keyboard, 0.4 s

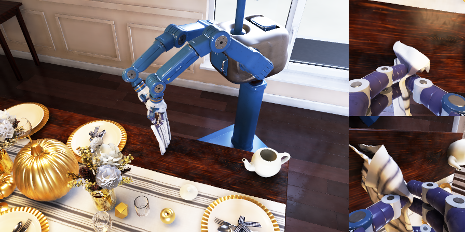R -90 990 1103, 60 75 -29, 74 -65 -15, 0, tips 0 -5 147, 12 8 148, -12 8 148. L -104 990 1019, -3 100 1, -97 -3 25, 0, tips 0 6 147, 12 -7 148, -12 -7 148. Camera 1220, -1 68 73, 100 2 0

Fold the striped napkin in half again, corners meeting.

R> a12 f16 w4 j2 L> a13 f16 w4
